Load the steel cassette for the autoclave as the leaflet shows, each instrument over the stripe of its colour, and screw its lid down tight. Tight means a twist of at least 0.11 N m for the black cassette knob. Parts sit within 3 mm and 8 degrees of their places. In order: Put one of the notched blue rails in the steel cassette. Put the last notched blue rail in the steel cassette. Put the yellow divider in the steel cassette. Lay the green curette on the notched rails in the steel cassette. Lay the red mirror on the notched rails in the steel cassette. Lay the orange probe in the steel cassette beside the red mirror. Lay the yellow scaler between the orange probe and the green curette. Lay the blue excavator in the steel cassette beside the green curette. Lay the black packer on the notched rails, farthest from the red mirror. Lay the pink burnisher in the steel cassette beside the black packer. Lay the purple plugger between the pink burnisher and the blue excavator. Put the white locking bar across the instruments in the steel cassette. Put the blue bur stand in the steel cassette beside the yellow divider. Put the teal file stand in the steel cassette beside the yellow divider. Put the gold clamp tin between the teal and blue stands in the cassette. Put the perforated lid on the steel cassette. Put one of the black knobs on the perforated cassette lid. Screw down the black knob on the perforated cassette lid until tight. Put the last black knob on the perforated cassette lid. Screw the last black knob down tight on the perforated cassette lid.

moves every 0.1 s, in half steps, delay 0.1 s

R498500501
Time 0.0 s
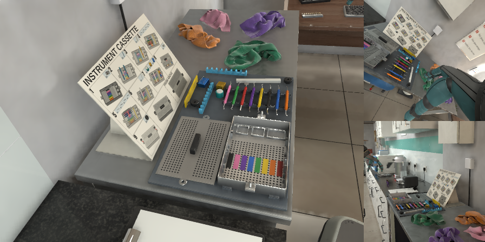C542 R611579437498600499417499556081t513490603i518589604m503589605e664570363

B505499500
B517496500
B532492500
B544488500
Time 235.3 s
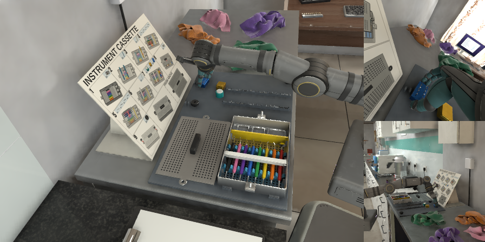C542 R504655479476596512546500589050t513508604i518571605m503571605e577621420

hold
R501500502500500500500
hold
hold
hold
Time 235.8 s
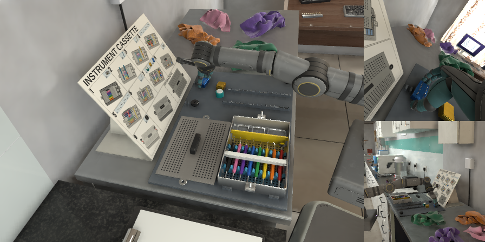C542 R504656479477596512546500589050t513508604i518571605m503571605e577620420

Rt500501500i500499500
Rt500506500i500495500m500495500
hold
Rt500505500i500495500m500495500
Rt500504500i500500501m500495500
Rt500502500i500499500m500499500
Rt500506499i500496499
Rt501511499i500493499m500498499
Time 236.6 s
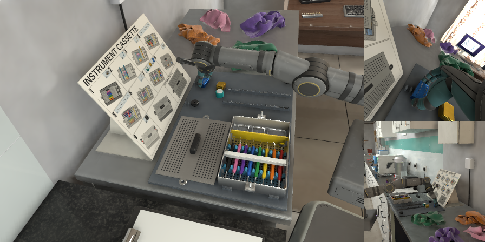C542 R504656479477596512546500589042t513512605i518567606m503566605e577620420

Rm500497499
Rt501511498i500493499m500495499
Ri500492499
hold
hold
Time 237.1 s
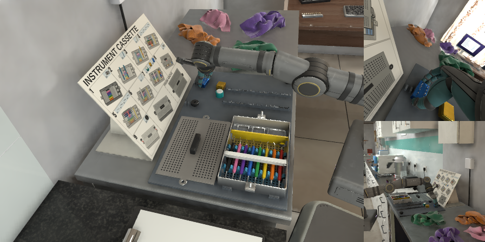C542 R504656479477596512546500589040t513514604i518566605m503566605e577620420

hold
R501496502
R500488500
R500476500500498500500
R500466500500494500500e503484500
R500456503498488501500
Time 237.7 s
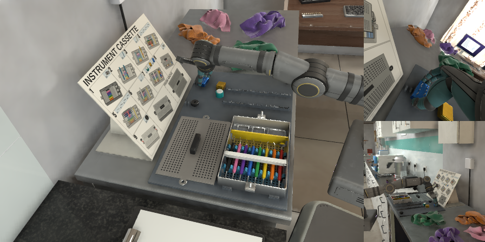C542 R504654479476596512546500589040t513513604i518565605m503566605e577622420

R501448502496480501500
R504442499496474501500
R512442487494468502500
R522448473494462502500
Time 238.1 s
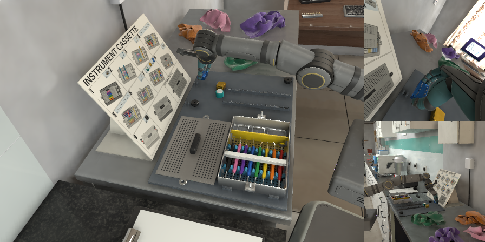C542 R504646479475596508537501593040t513513604i518565605m503566605e579612419

R533462459491458502500
R540478448493456501500
R546492440493456501500
R551500433493456501500
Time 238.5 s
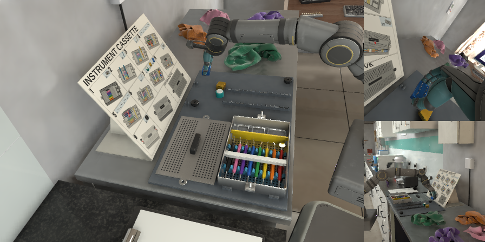C542 R508639473473596499514505599040t513514604i518565605m503566605e590591414

R556502426492458499500
R556500424493460498500
R554500425495462497500
R551500428495462497500
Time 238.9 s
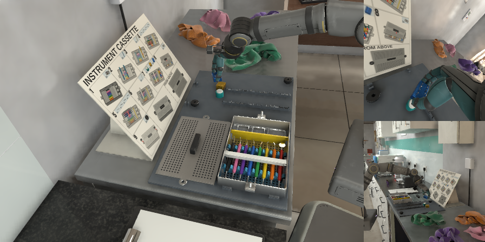C542 R517639460474596488489509599040t513514604i518565605m503566605e604578408

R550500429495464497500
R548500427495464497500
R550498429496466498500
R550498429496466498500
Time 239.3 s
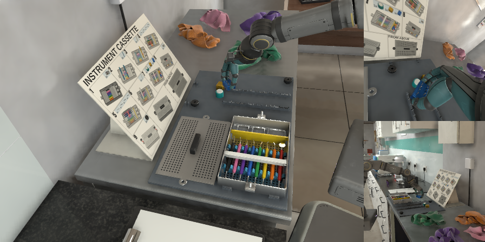C542 R526639448479596481468511594040t513514604i518565605m503566605e616572405

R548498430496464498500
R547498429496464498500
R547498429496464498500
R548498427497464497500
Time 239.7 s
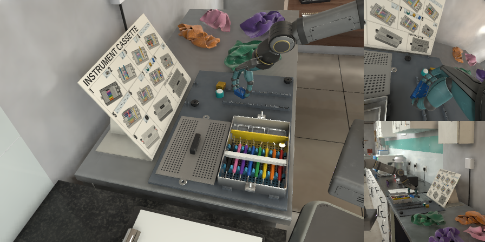C542 R534639435484596476449513585040t513514604i518565605m503566605e627569401

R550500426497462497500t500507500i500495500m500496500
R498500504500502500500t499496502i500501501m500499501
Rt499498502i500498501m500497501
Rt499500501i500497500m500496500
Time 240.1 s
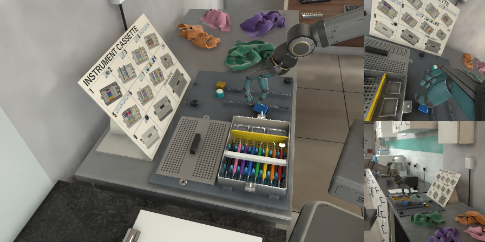C542 R541639425489596473435514575022t514524603i518557605m503560605e636568398

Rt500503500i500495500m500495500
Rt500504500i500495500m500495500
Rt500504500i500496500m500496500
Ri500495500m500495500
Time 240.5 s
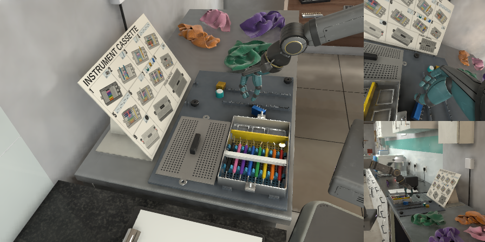C542 R538639429487595473441514580018t513524604i518554605m503556605e632569399

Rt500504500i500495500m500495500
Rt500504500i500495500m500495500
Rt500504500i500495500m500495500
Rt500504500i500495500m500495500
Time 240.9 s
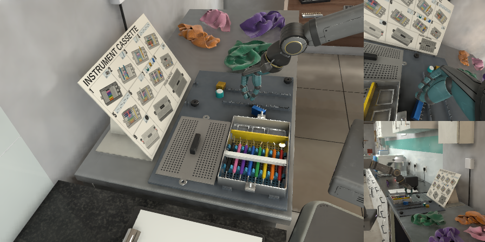C542 R538639429487595474441514580008t513529604i518548605m503550605e632569399

Rt499504500i500495500m500495500
R503500500500498503500t499494500i500509500m500507500
R507502502496496508500t500487500i500516500m500514500
R513502502495496512500t500482500i500520500m500515500
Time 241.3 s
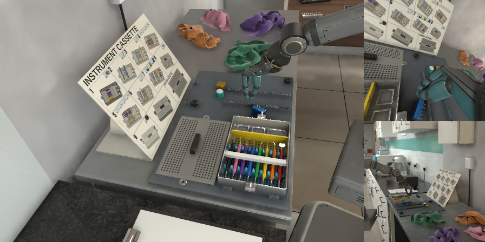C542 R538639429486595473441514580001t513532605i518544606m503546605e632569399

R515504503495496515500t500481500i500520500m500518500
R515506503495496515500t500486500i500514500m500514500
R515506503493494516500t500491500m500510500
R515506503493494516500
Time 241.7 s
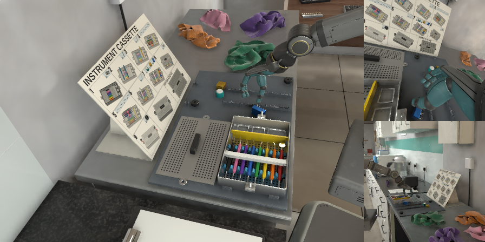C542 R540640429479593470438511578044t513511605i518568606m503567605e636568398

R517506504493494516500
R517506504493494516500
R514506504495496515500
R513508502495496515500
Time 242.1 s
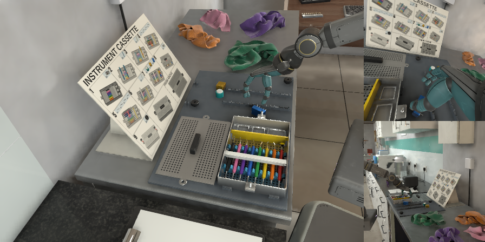C542 R542641429472590466434508575052t513507605i518571606m503571605e641569398

R513510502495496515500
R513512502496496514500
R510512502496496511500
R507514502496496508500
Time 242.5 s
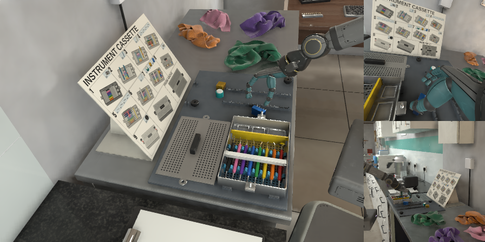C542 R544642429465586463432504573052t513507605i518571606m503571605e644569399

R505514503496498508500
R505514503498498507500
R505512503498498507500
R505514503498498507500
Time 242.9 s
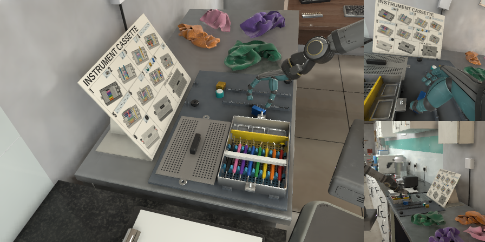C542 R545644429461583461430501572052t513507605i518571606m503571605e646569402

R504512502498498507500
R504514502497498505500
R504510502
R501506502
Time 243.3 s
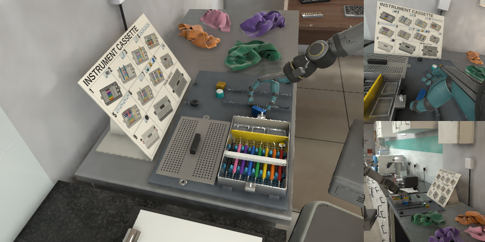C542 R546647429458581459429500571052t513507605i518571606m503571605e648570406

hold
hold
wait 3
R498500501
hold
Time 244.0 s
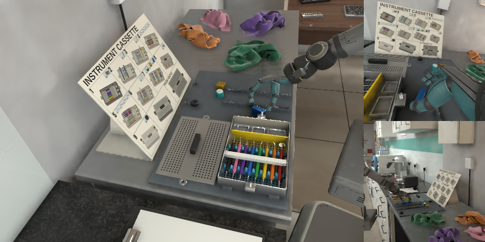C542 R546647429458581458429500571052t513507605i518571606m503571605e648570408

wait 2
R500502500
R500508500
R501512502
R500512503
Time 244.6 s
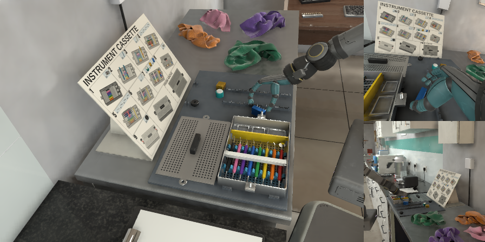C542 R546648429458581458429500571052t513507605i518571606m503571605e648570408

R500512503
R498514504
R500514503
R500514503
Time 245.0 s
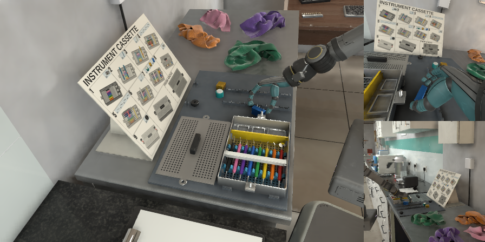C542 R546650430458581458429500571052t513507605i518571606m503571605e647571411

R500512503
R498512501
R498512501
R498514501
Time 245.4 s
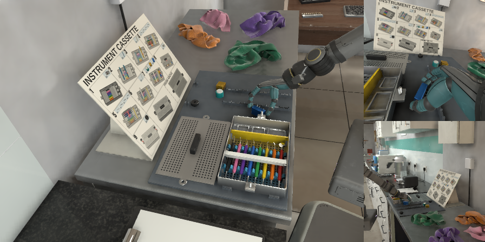C542 R546653430458581458429500571052t513507605i518571606m503571605e648572415

R498512501
hold
hold
hold
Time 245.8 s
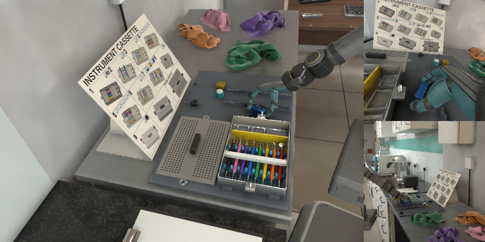C542 R546654430458581458429500571052t513507605i518571606m503571605e648573418

hold
Rt500505500i500497500m500495500
hold
Rm500495500
Rt500504500i500496500m500495500
Rt500504500i500495500m500495500
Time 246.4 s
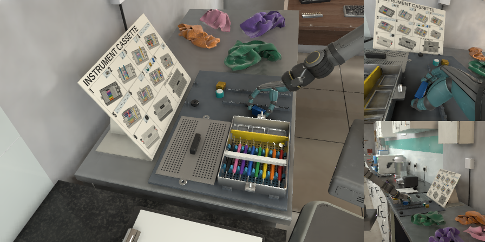C542 R546654430458581458429500571044t513511605i518568606m503567605e648573419

Rt500499500m500500499
Ri500498500m500499500
Rt500505499i500497499m500498499
Rt501510499i500494499m500496500
Rt501513498i500493498m500496499
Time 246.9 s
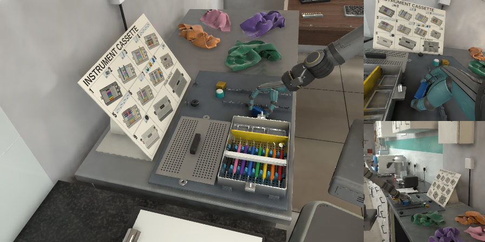C542 R546654430458581458429500571041t513511605i518565606m503565605e648573419

Rm500496499
Ri499493499m500495499
R501498502t500508499i499495499m500496499
R500492503
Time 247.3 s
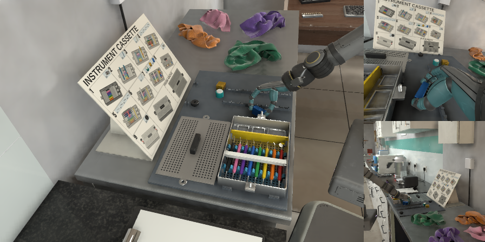C542 R546654430458581458429500571039t513513604i518564605m503565605e648573418

R500482503
R498472507507498496500i500497500
R498470510512494490500
R498474513519488482500
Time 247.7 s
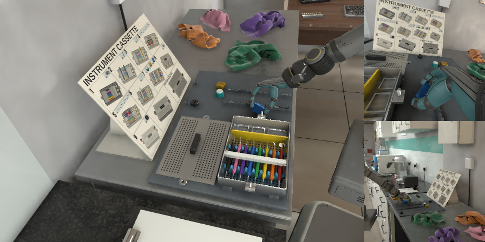C542 R546651431459582460429498570037t513513604i518561605m503565605e647571413

R497482515522486479500
R497490518525484476500t499508499m501494499
R496494520529484478500t499509499
R496498520529484478500t499510499i500498500m501493499
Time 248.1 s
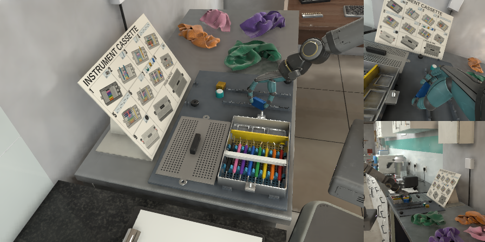C542 R546648433472591468423499564037t513514604i518561605m503565605e642569403

R496498520530484480500
R496498520528484481500t500511499i500497500m500491498
R496498520528484481500m500490498
R494498521528484481500
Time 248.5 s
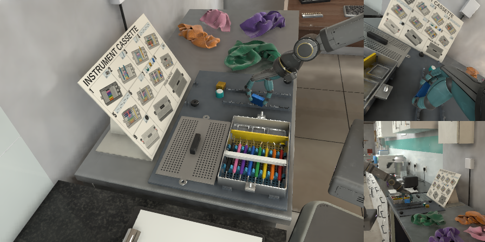C542 R546648437486598483417498556035t513515605i518559605m503566606e638569401

R494498521530484480500
R496500520530484480500
R497500518533484483500
R499502517531486484500
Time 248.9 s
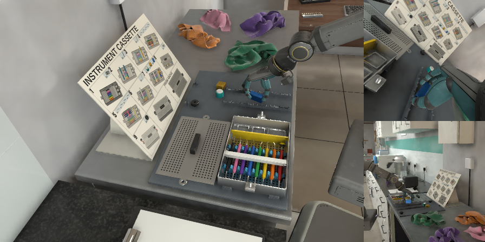C542 R545648440498600499412499548035t513515605i518559605m503566606e634569400

R499502517532486486500
R497504518532488486500
R496504517535486486500
R496504517535486486500t498511498m501490497
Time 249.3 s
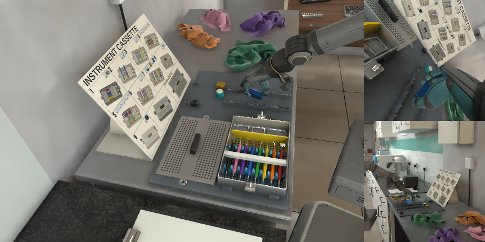C542 R545648444507598519408498540035t513515605i518558605m503566606e632569400

R497504515535486486500
R497508515534488487500
R497514515534488487500
R498518513528490489500
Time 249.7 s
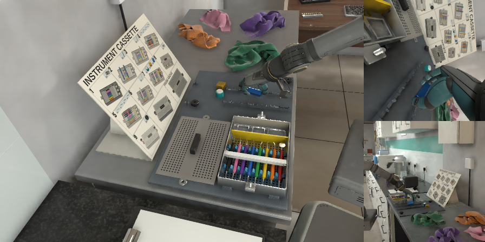C542 R545649447512591539405499533035t513514605i518558605m503565606e630569400

R496518508522492492500
R498512504515494495500
R500506503
hold
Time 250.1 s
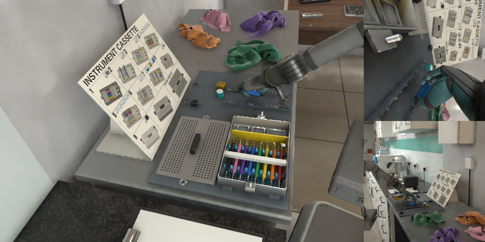C542 R544652448514585550404499528035t513514605i518558605m503565606e627569400

hold
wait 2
R500504503
R498506501
R500508503
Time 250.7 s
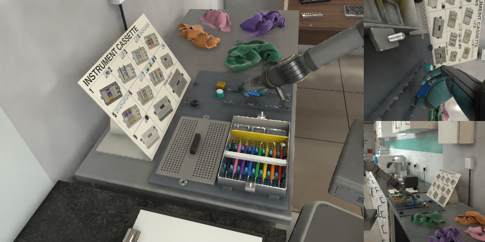C542 R544652448514585551404499528035t513514605i518558605m503565606e626569400

R500508503
hold
R500506503
R500506503
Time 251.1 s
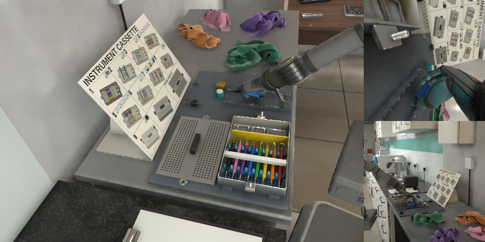C542 R544653448514585551404499528035t513514605i518558605m503565606e626570400

R501506502
R501506502
R501506502
R500506500
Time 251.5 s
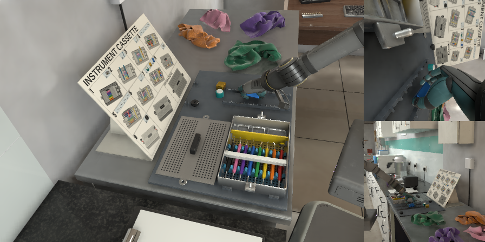C542 R544655448514585551404499528035t513515605i518558605m503565606e625570401

R501506502
R500498503
Ri499500500m501491498
hold
